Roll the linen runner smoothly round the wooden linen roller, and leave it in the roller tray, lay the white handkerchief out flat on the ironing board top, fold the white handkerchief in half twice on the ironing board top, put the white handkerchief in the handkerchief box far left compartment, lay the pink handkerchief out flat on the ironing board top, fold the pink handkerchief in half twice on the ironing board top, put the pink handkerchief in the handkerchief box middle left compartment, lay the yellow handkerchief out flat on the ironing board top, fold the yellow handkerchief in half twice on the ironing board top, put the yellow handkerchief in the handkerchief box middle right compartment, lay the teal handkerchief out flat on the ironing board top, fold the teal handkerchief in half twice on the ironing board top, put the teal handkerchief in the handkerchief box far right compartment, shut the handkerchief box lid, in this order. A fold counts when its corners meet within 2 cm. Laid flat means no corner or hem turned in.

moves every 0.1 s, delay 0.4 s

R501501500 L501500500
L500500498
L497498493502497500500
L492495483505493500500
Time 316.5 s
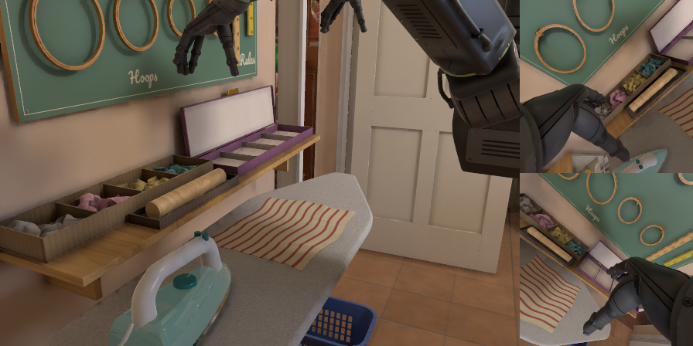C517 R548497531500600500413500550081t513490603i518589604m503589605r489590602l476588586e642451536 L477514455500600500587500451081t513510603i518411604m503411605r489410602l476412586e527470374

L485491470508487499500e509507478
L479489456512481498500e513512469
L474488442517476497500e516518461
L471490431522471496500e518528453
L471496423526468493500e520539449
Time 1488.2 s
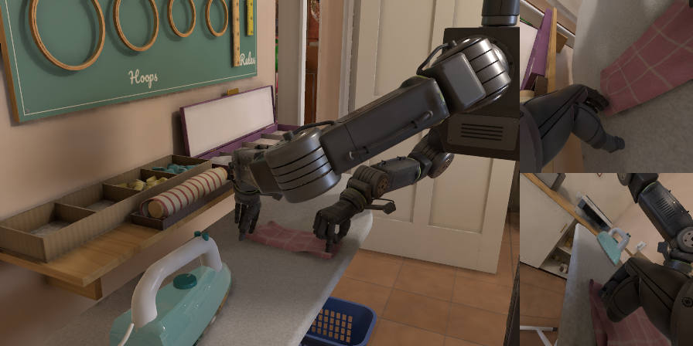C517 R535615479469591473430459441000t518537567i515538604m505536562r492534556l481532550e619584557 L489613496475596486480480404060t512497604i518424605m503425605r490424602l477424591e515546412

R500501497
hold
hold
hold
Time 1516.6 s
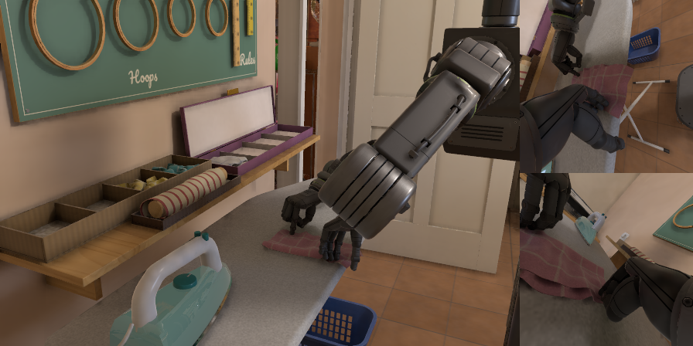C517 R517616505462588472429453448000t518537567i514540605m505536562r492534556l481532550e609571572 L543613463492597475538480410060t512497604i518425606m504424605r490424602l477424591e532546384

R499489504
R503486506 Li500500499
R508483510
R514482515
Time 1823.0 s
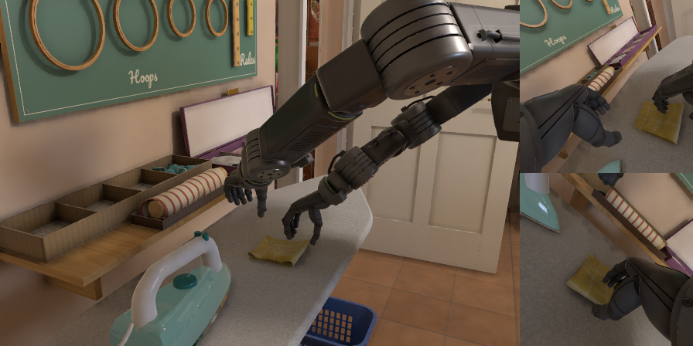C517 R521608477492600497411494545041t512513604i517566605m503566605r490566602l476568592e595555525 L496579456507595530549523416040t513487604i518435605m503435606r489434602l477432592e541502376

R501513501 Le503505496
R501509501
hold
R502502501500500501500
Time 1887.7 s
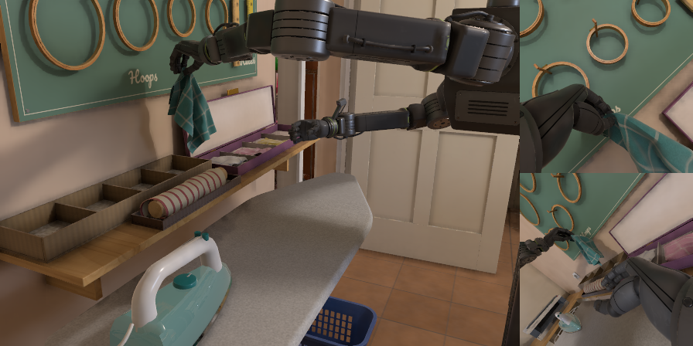C517 R527566562470503405405500530025t512521604i517558605m503558605r489559602l477561592e637558597 L451521534450575544556567451000t513463603i518452605m504454605r490458602l477457592e516497434

hold
hold
hold
hold
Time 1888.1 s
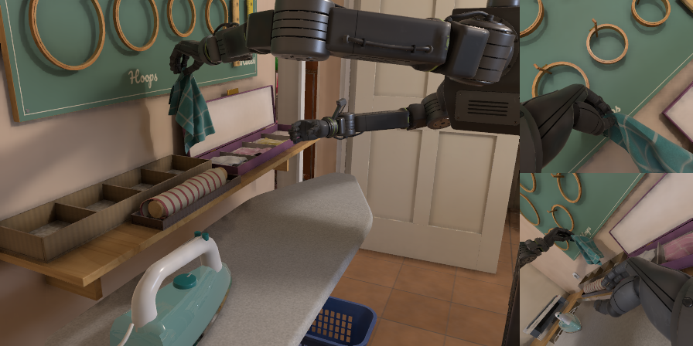C517 R527566562470503405405500530025t512521604i517558605m503558605r489559602l477561592e637558597 L451521534450575544556567451000t513463603i518452605m504454605r490458602l477457592e516497434

hold
hold
hold
hold
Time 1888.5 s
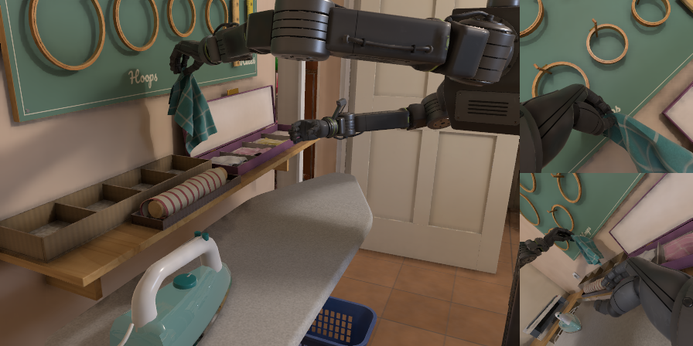C517 R527566562470503405405500530025t512521604i517558605m503558605r489559602l477561592e637558597 L451521534450575544556567451000t513463603i518452605m504454605r490458602l477457592e516497434

hold
hold
hold
hold
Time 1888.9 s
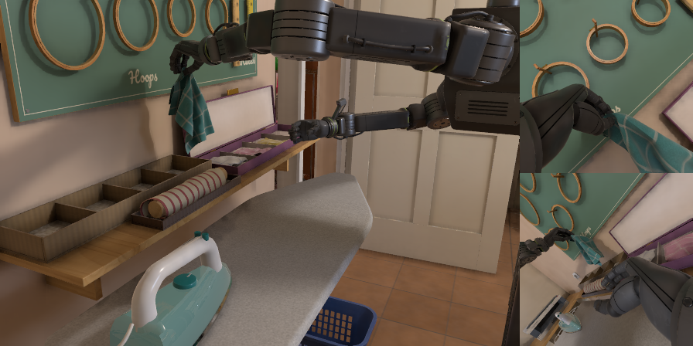C517 R527566562470503405405500530025t512521604i517558605m503558605r489559602l477561592e637558597 L451521534450575544556567451000t513463603i518452605m504454605r490458602l477457592e516497434

hold
hold
hold
hold
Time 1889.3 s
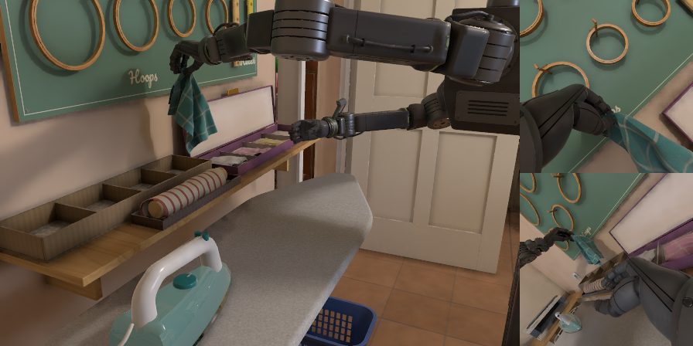C517 R527566562470503405405500530025t512521604i517558605m503558605r489559602l477561592e637558597 L451521534450575544556567451000t513463603i518452605m504454605r490458602l477457592e516497434

hold
hold
hold
hold
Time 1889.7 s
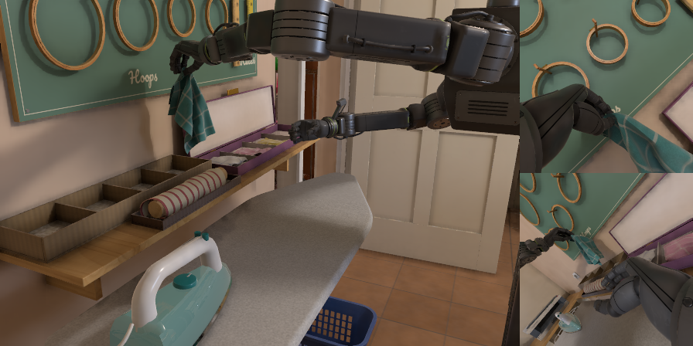C517 R527566562470503405405500530025t512521604i517558605m503558605r489559602l477561592e637558597 L451521534450575544556567451000t513463603i518452605m504454605r490458602l477457592e516497434

hold
hold
hold
hold
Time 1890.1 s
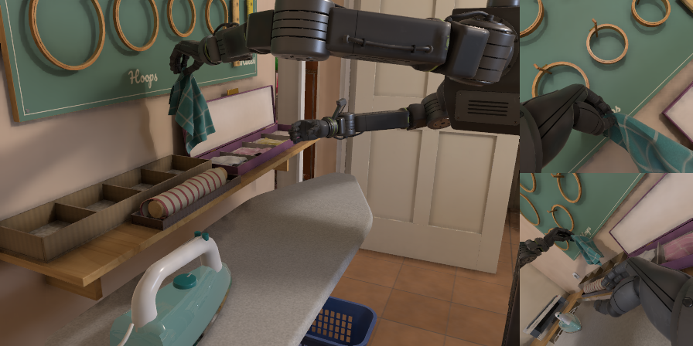C517 R527566562470503405405500530025t512521604i517558605m503558605r489559602l477561592e637558597 L451521534450575544556567451000t513463603i518452605m504454605r490458602l477457592e516497434

hold
hold
hold
hold
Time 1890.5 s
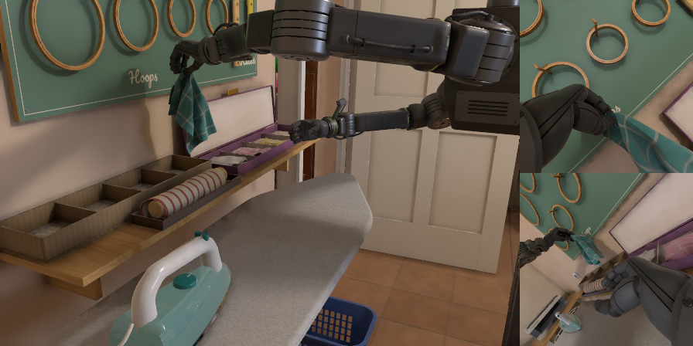C517 R527566562470503405405500530025t512521604i517558605m503558605r489559602l477561592e637558597 L451521534450575544556567451000t513463603i518452605m504454605r490458602l477457592e516497434

hold
hold
L513497496501503501500
L525494493502506502500
